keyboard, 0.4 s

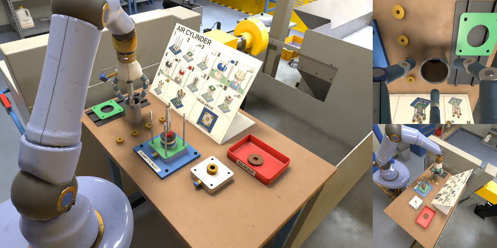R -177 549 804, 0 100 0, -18 0 98, 73, tips 0 -45 147, 39 22 147, -38 22 147. Base. Camera 646, 2 64 77, 100 -3 0

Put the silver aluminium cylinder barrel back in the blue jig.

> f11
